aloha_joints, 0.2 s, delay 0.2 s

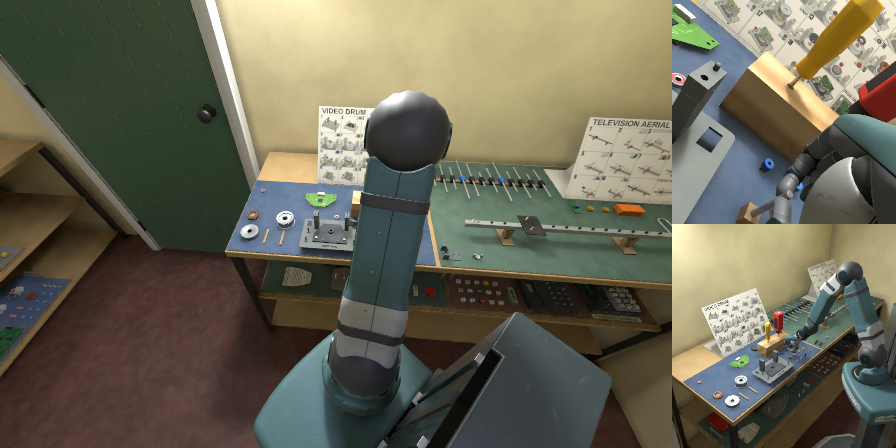R joints 56 23 134 -17 0, 329 -374 48, 2 -3 -100, 55 -83 3, 0, tips 18 36 106, 19 53 108, 6 44 70. Torso joints 571. Base. Head -43 49. Camera -3 119 735, 49 -45 -75, -68 -73 0
[0.980, 0.410, 2.340, -0.289, 0.003, 0.00, 0.018, 0.036, 0.106, 0.019, 0.053, 0.108, 0.006, 0.044, 0.070, 0.571, 0.000, 0.000, 0.000, -0.748, 0.847]

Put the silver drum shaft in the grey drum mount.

[0.979, 0.400, 2.341, -0.280, 0.003, 0.00, 0.018, 0.040, 0.104, 0.019, 0.049, 0.106, 0.006, 0.044, 0.065, 0.571, 0.000, 0.000, 0.000, -0.747, 0.847]
